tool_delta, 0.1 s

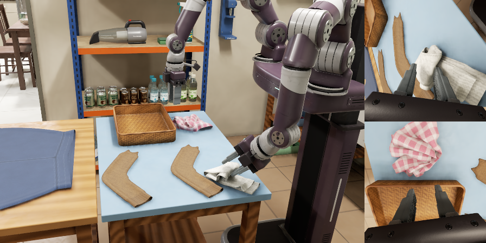R -18 466 1293, 0 100 0, 42 0 -91, 39. L 170 546 920, -51 73 47, 61 68 -40, 36. Base. Camera 1398, 1 40 92, 100 -3 0

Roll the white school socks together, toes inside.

R500500500500500500500 L498502486500500500504 B500500500
